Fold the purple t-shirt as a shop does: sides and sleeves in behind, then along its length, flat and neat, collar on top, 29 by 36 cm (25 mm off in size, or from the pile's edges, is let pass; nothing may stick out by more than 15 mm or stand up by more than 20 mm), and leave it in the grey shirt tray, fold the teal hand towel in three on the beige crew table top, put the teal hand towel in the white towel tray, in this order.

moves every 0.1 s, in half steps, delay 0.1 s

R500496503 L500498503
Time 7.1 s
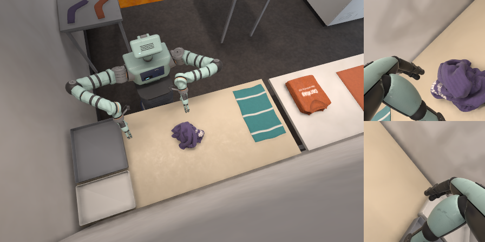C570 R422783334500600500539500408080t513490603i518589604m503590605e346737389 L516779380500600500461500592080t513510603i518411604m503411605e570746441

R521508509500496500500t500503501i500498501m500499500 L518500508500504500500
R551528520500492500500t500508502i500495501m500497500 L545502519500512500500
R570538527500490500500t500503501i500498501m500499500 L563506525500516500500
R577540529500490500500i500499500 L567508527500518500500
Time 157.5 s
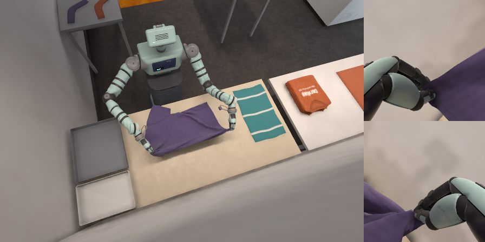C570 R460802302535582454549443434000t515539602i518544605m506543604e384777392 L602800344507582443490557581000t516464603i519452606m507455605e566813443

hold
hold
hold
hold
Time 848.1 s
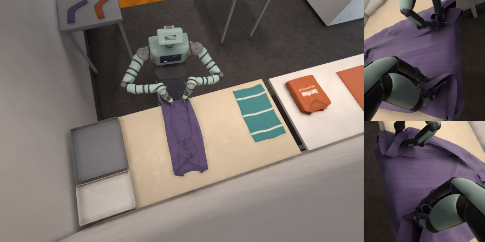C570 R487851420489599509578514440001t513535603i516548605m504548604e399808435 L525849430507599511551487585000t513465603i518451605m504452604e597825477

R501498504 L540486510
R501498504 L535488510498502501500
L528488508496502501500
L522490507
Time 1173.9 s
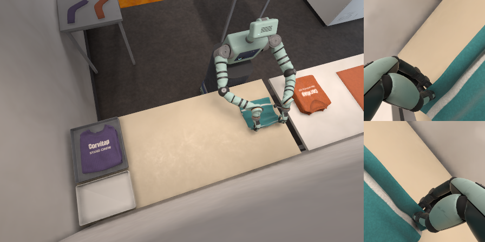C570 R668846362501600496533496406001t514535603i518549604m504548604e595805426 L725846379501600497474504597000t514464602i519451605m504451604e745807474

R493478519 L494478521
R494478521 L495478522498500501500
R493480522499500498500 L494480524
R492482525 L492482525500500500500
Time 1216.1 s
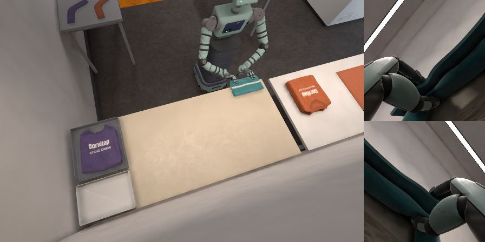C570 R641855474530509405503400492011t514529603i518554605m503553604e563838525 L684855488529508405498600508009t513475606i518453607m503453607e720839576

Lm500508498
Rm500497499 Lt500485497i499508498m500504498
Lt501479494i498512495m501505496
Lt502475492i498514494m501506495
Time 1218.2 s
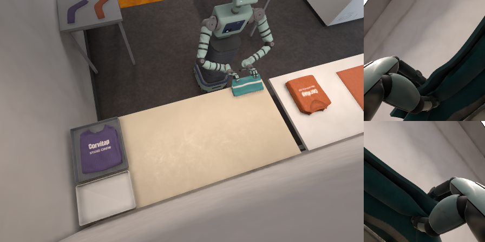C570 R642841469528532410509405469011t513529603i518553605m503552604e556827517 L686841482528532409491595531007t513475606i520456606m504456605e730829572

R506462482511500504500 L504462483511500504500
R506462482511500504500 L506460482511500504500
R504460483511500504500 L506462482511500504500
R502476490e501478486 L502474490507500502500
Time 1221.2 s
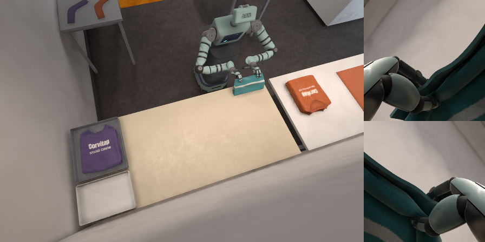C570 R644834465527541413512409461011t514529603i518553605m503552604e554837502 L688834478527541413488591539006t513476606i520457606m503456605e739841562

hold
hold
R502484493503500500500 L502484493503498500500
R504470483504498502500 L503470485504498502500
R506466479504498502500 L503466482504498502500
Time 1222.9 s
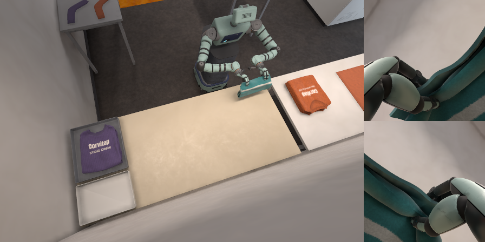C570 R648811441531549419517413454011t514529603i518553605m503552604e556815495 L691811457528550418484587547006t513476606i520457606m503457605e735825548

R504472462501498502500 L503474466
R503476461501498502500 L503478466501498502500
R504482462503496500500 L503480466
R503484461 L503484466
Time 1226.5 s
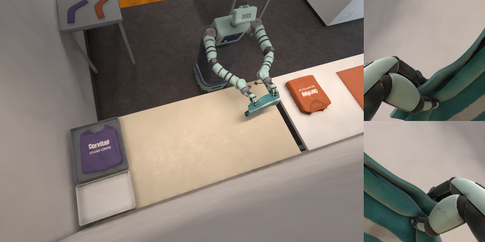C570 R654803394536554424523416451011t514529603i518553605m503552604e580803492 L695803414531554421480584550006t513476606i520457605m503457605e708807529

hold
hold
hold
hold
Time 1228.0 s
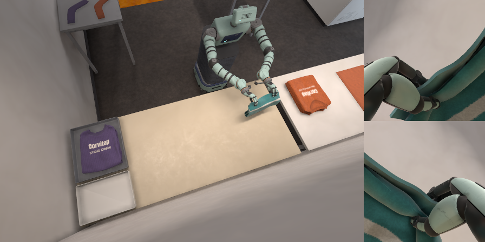C570 R654803394536554424523416451011t514529603i518553605m503552604e580803492 L695803414531554421480584550006t513476606i520457605m503457605e708807529

B502493499
B504490499
B505486499
B507482499
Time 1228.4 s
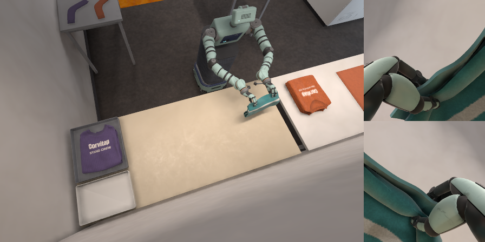C570 R651803392536554423523416452011t514529603i518553605m503552604e576803489 L692803412531554421480584550006t513476606i520457605m503457605e704807526

B508479499
B509476498
B510472497
B512468497
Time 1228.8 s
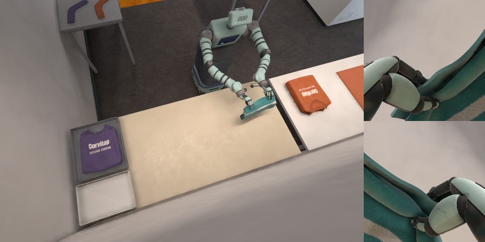C570 R640803384535554423523416451011t514529603i518553605m503552604e566803482 L681803404530554421481584550006t513476606i520457605m503457605e694807519

B513465497
B514462497
B515459497
B516456497
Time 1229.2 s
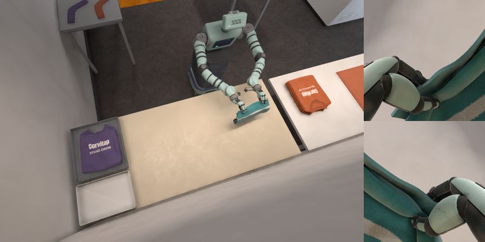C570 R625803375535554423522416451011t514529603i518553605m503552604e551803472 L667803394529554421481584550006t513476606i520457605m503457605e679807507

B518453496
B519450496
B519448496
B520446495
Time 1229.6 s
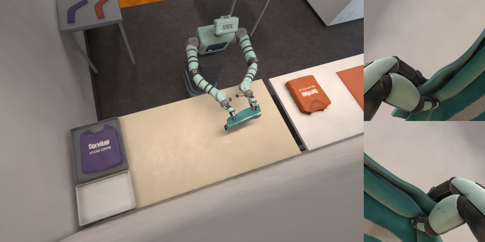C570 R604803361534554423521416451011t514529603i518553605m503552604e531803459 L646803380529554421482584550006t513476606i520457605m503457605e659807492

B521443495
B521441495
B522439495
B523438495
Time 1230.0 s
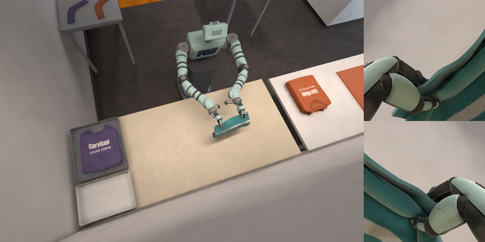C570 R578803344532554422521416451011t514529603i518553605m503552604e506803443 L620803363527554420482584551006t513476606i520457605m503457605e635807475

B524436495
B524435495
B525433495
B525432495
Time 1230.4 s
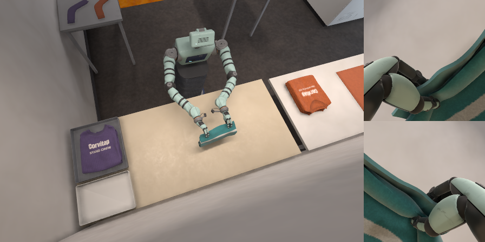C570 R550803326531554422520416450011t514529603i518553605m503552604e478803426 L592803344526554420483584551006t513476606i520457605m503457605e607807456

B525432494
B525432494
B525431495
B526430495
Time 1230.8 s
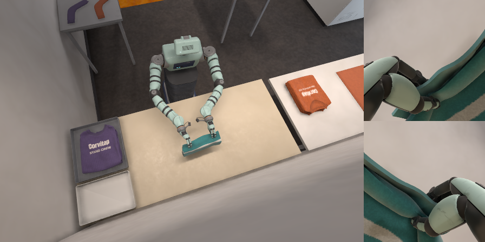C570 R515803306530554421519416450011t514529603i518553605m503552604e449803409 L557803323525554419484584551006t513476606i520457605m503457605e579807436

B526431494
B525431494
B525431494
B525432495
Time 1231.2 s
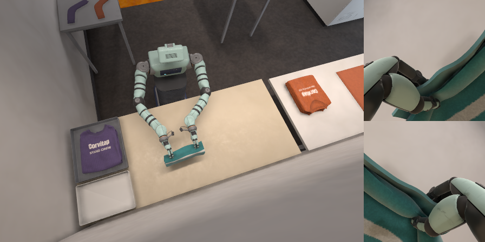C570 R487804290529554421518416449011t514529603i518553605m503552604e419803392 L530803306523554419485584552006t513476606i520457605m503457605e549807417

B525433495
B524434495
B524435495
B523436495
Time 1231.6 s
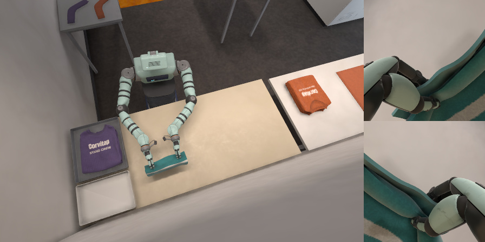C570 R456804273527554420517416449011t514529603i518553605m503552604e390803376 L499803288522554419486584552006t513476606i520457605m503457605e521807399

B523438495
B522440495
B521442495
B521444495
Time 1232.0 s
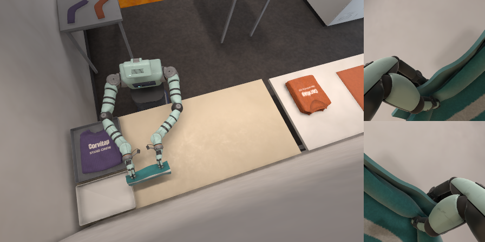C570 R427803257526554420517416449011t514529603i518553605m503552604e363803362 L470803272521554418487584552006t513476606i520457605m503457605e494807383

B520447496
B519449496
B518451496
B517454496
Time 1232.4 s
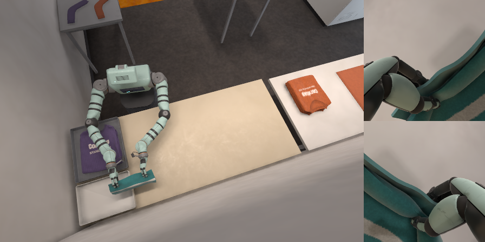C570 R399803243525554419516416449011t514529603i518553605m503552604e340803350 L443803258520554418487584552006t513476606i520457605m503457605e472807370

B515458496
B514460497
B514463497
B513467498
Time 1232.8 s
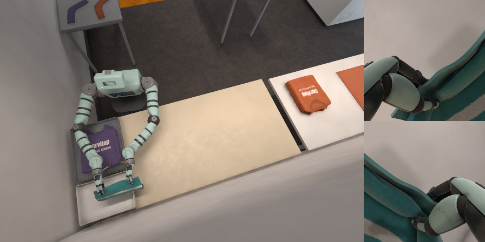C570 R382803235524554419515416449011t514529603i518553605m503552604e322803342 L426803249519554418488584552006t513476606i520457605m503457605e454807360

B511470498
B510473498
B509476498
B507480498
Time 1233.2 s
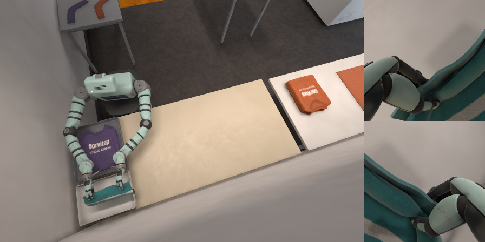C570 R367803228524554419515416449011t514529603i518553605m503552604e310803336 L411803241518554418488584552006t513476606i520457605m503457605e442807353

B506484499
B505488499
B503491499
B502495500
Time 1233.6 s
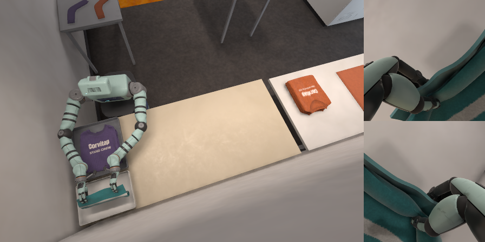C570 R361803225523554419515416448011t514529603i518553605m503552604e304803333 L405803238518554418489584552006t513476606i520457605m503457605e436807350

hold
hold
hold
hold
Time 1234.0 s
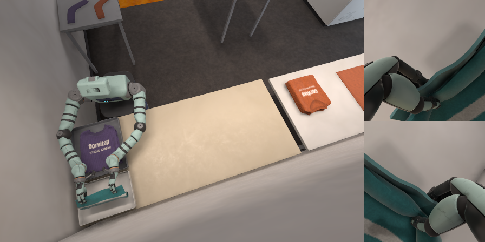C570 R361803225523554419515416449011t514529603i518553605m503552604e304803333 L405803238518554418488584552006t513476606i520457605m503457605e435807349

hold
hold
hold
hold
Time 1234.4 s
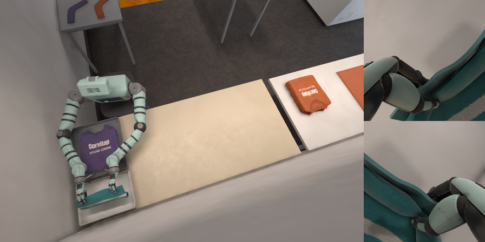C570 R361803224523554419515416448011t514529603i518553605m503552604e304803333 L405803238518554418488584552006t513476606i520457605m503457605e435807349

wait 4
R500492506 L501492504
R500490506e502506493 L501490507e499508493
Re495512488 Le505520488
Re493516485 L501498502e507526484
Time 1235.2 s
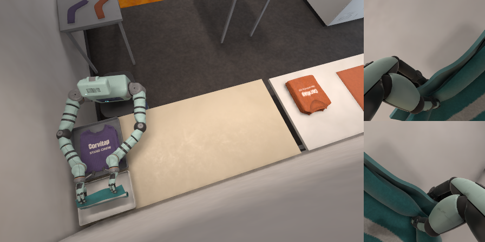C570 R361803225523554419515416448011t514529603i518552605m503552604e302804332 L405803239518554418488584553006t513476606i520457605m503457605e437809348

R500494503e493516485 Le507524484
R500496506e494518487 L501494504e505524485
R500494506e499514490 L501496507e501520489
Re506508495 Le498510494
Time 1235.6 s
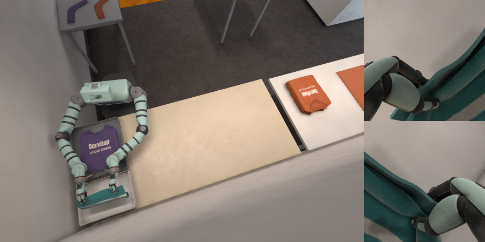C570 R361804224523554419515416448011t514529603i518552605m503552604e299807329 L405803238518554418488584553006t513476606i520457605m503457605e439814345

L501494504
hold
hold
hold
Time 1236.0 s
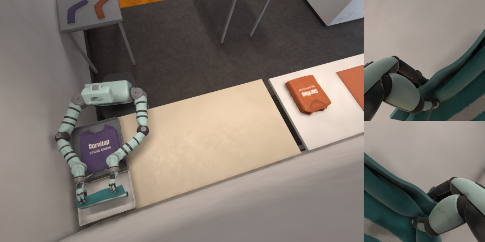C570 R361803225523553419515416449011t514529603i518552605m503552604e299807329 L405803238518554417488584552006t513476606i520457605m503457605e439814345

hold
L501498504
hold
hold
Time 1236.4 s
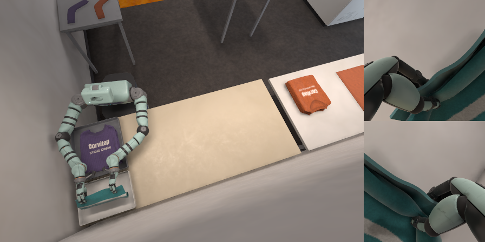C570 R361803225523554419515416448011t514529603i518552605m503552604e299807329 L405803238518554418489584552006t513476606i520457605m503457605e439814345

hold
hold
hold
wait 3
R497504490500502500500 L497504490500502500500
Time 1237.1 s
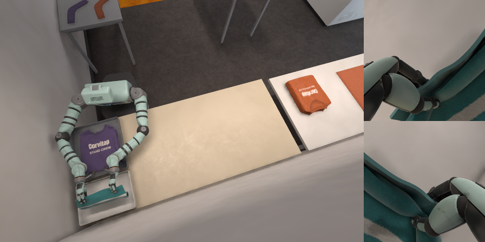C570 R361803225523554419515416448011t514529603i518552605m503552604e299807329 L405803238518554418488584552006t513476606i520457605m503457605e439814345

R492512475500504500500 L493512477499506498500
R492516472497506500500 L492514472497506500500
R492514475497506500500 L494514474498506501500
R493514480499506498500 L494516481500506500500
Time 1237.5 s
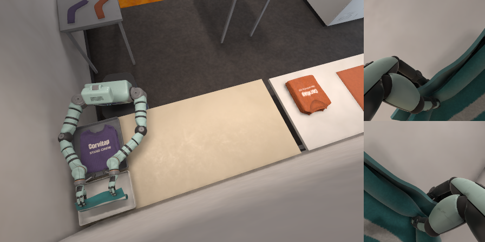C570 R359807218520553418513415449011t514529603i518552605m503552604e306810328 L403807231515553416491585552006t513476606i520457606m503457605e433814344

R494514484497506500500 L495516485497506500500
R495516488497506500500 L495516488497506500500
R496518493500506500500 L496518493500506500500
R497518497 L499520496
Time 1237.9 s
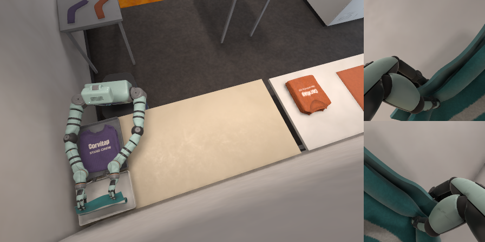C570 R358812213517552416510415449011t513529603i518552605m503552604e313813328 L402811227511552415493585551006t513476606i520457606m503457605e428814344

R497518500 L499522498
R497520503 L498520501
R498522504 L500522503
R500522506501500502500 L501522504503500500500
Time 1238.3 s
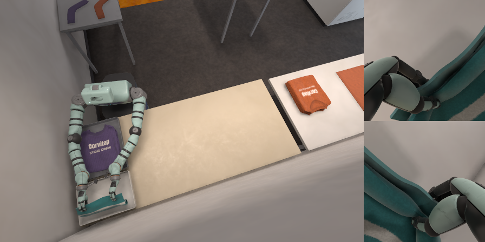C570 R358816212517552416510415449011t513529603i518552605m503552604e317816328 L401816225511552415493585552006t513476606i520457606m503457605e424816344

R498520507503502500500 L501522507
R498518513506502500500 L501520510506500500500
R496518517507500502500 L499520514508500501500
R494516521510500502500 L498520520511500501500
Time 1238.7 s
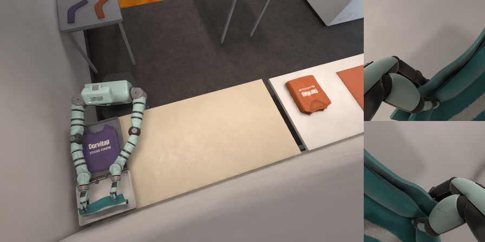C570 R357822212516555418510416446011t513529603i518552605m503552604e316818328 L401822225510555417493584555006t513476606i520457606m503457605e424819344

R494518524511500501500 L497520524511500501500
R495518525511500501500 L497518524510500502500
R494520524511500504500 L497518524511500501500
R494520524513498502500e480492498 L498520523514498501500e510504499
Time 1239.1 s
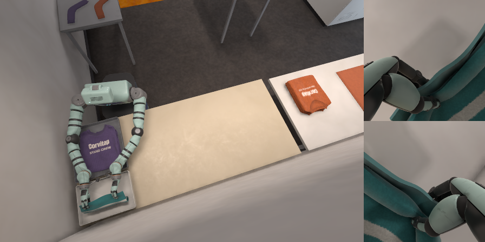C570 R356828216515562423512422439011t513529603i518552605m503552604e308819328 L400828230510563423492578562006t513476606i520457605m503457605e430822344

R495520522515498503500 L495520522515498503500
R494520524515498503500 L494518524515496503500
R494518524515498503500m500497500 L494518524514496501500
R494520524517498504500 L494520524515496503500
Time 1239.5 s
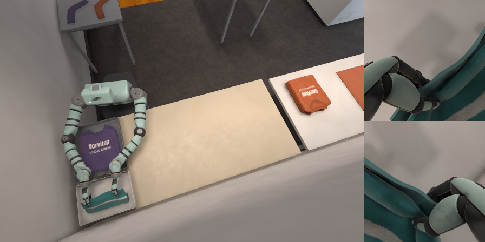C570 R355834221514571431514429431010t513529603i518552605m503552604e302817328 L398834234511571430489571570006t513477606i519458605m503458605e432823345

R494518524515498503500 L495520522515496503500
R494516521513498502500t501513496 L497518521514496501500
R496516520514498504500 L497516521513496502500
R496516520514498504500i499491497 L496516520513496502500
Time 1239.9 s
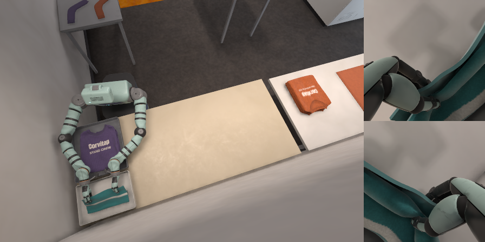C570 R353839225513578439517437424010t514529604i518552605m503551604e298815329 L397839238512578438486563576006t513477606i519458605m503458605e433825345

R496516520513498502500t501514495m501497499 L497514518513496502500
R496514520513498502500i499490497 L497514518513498502500
R496512517513498502500 L496512517513498502500
R499506511m500497499 L499506511
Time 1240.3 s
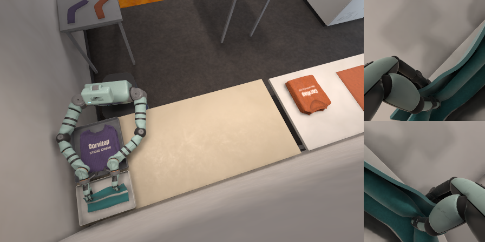C570 R352843228513583445519444419010t514529604i518552605m504551604e296813329 L396843241511583445483556581006t513477606i519458605m503458604e432827345

hold
L501496504
hold
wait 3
R500496503 L501494502
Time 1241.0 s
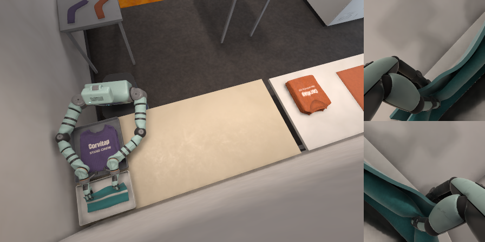C570 R352843228513584447519446418010t514528604i518552605m504551604e296813329 L396843242511584447483555582006t513477606i519458605m503458604e432827345

hold
hold
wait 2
L502498506
R499502508504500502500 L499504508504498502500
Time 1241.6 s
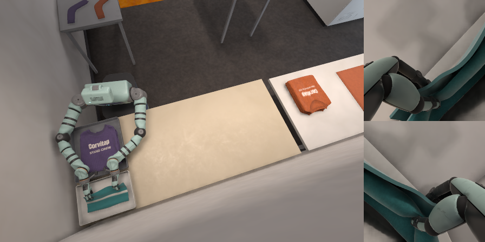C570 R352843228513584447519446418010t514528604i518552605m504551604e296813329 L396843242511584447483555582006t513477606i519458605m503458604e432827345

R498510513507500502500 L498508513507498502500
R497510515507500502500 L499510514508498501500
R499510514510500502500 L499510514508498501500
R499510511510500502500e511494498 L499510511508498501500
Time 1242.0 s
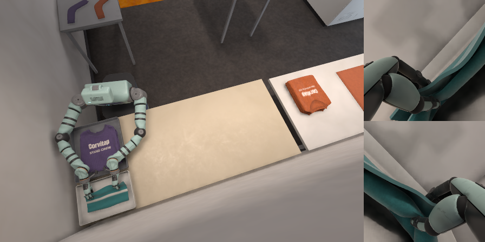C570 R351847231511588453520452415010t514528604i518551605m504550604e295813330 L395847244511587452480549585006t513477606i519458605m503458604e431828345

R499508511507500502500e510496497 L501508510508498503500
R498506510507500502500e510500497 L501506510508498503500
R499504508510500502500e514496498 L499504508510498502500
R501502507510500502500 L500502506508498501500
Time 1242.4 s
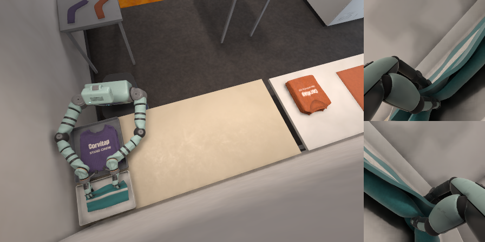C570 R351849232510590458520456412010t514528604i518551605m504550604e295811329 L395849245510590457478544587006t513477606i519458605m503458604e430828345

R501500507507500502500 L501502507507498502500
R500500506507500502500 L501500507507500502500t501479494i498507497m501502499
Lt500487497i498500499m500498500
R501498504504500502500 L501496504504500502500t500495498i499491500m500492500
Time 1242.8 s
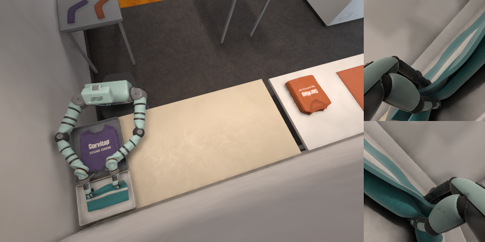C570 R351849232509592462521461411010t514528604i518551605m504550604e297810329 L395849246510592461478540589007t513476606i519457605m504457605e429827345

R500498506504500502500 L501496504504500502500t500492499i499495500m500495501
R500496506504500502500t500510497i499494498m500499500 L503496503504500502500t500498498i499491499m500491500
R501496504t500502500i499500500m500503501 L501496504504500502500t500496498i499495499m500495500
R501496504503500500500t499495500i500505500m500506501 L501496504503500500500t500503498i499491499m500490500
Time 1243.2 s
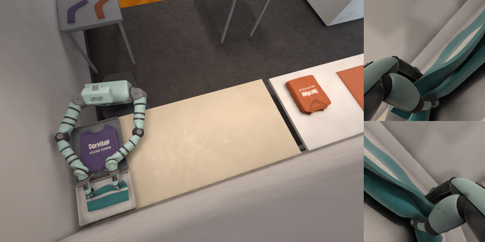C570 R351849232508593464521463409011t513527604i517552605m504551604e297809329 L394849246508593465477536590014t513473605i518447605m503447605e428826345

R501496504506500500500t499496500i500503500m500504501 L503496503503500500500t500501499i499495500m500494501
Rt499492500i501507501m500508501 L501496504504500502500t500508499i499493500m500492500
R501496504503500500500t500495500i501504501m500504501 L501496504504500502500t500506500i500497500m500498500
R501496504504500502500t500492500i500506500m500506500 L501496504503500500500t500508501i501496501m500497500
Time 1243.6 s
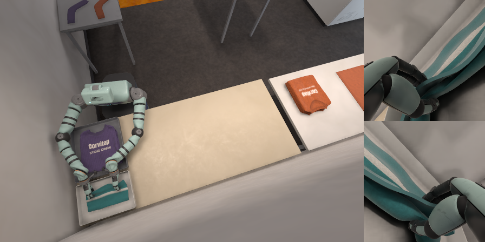C570 R351849233508594467522466408026t512520604i518559606m504559606e298809329 L395849246508594467477534591027t513479603i517440605m503439605e427825345

Rt500498500i500501500m500501500 L501496504503500500500m500498500
R501494504503500500500t500495500i500505500m500505500 L501496504503500500500t500505501i501496500m500496500
R501494504503500500500t500499500i500502500m500502500 L501494504504500502500i500499500m500498500
R501496504504500502500t500494500i500506500m500506500 L501494504504500502500t500505500i500495500m500495500
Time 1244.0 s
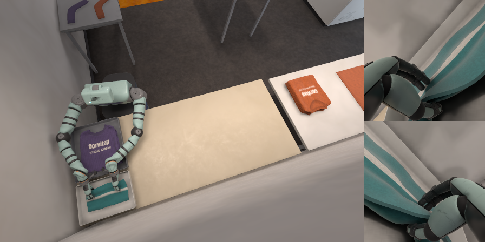C570 R351849232508595470522469408035t512515604i518563606m504563606e300809329 L394849246507595470477531592036t512485605i518436605m503436605e426824345

Rt500499500i500502500m500502500 L502494506503500500500t500502500i500498500m500498500
R500494506503500500500t500494500i500506500m500506500 L502496506503500500500t500506500i500494500m500494500
R500494506503500500500t500498500i500502500m500502500 L501496504503500500500t500502500i500499500m500499500
R501494504504500502500t500493500i500507500m500507500 L501494504504500502500t500507500i500494500m500494500
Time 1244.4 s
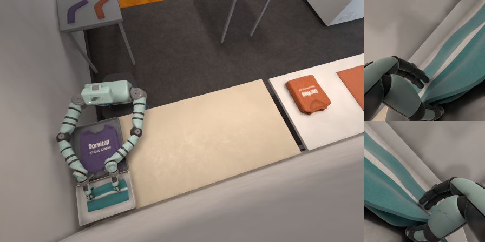C570 R351849233507596472522471407044t512511604i518568606m504568606e301809329 L394849246507596472477529593045t512490605i518431605m503431605e425823344

Rt500498500i500502500m500501500 Lt500502500i500498500m500498500
R501494504503500500500t500494500i500506500m500506500 L502494506503500500500t500507500i500493500m500493500
R501494504503500500500t500498500i500502500m500502500 L502494506503500500500t500502500i500498500m500497500
R501494504504500502500t500493500i500507500m500507500 L501494504504500502500t500507500i500493500m500493500
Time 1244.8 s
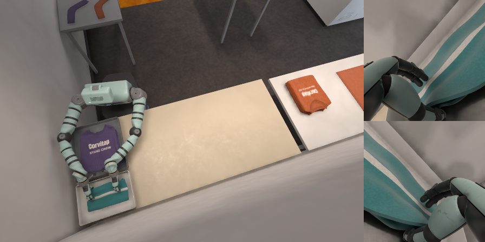C570 R351849233506597476522475406054t512506605i518573606m503573606e302808329 L395848246506597475476526594056t512495605i518426606m503426605e424822344

Rm500506500 L501494504
R500494506t501495500
hold
hold
